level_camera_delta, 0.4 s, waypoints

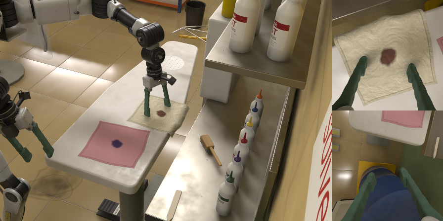R -352 814 831, 34 94 5, 94 -34 -4, 60. L 7 974 1294, 10 99 -12, -75 0 -66, 99. Camera 991, 3 61 80, 100 -5 0

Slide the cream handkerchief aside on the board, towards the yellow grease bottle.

R501500500 L500504501500500500499
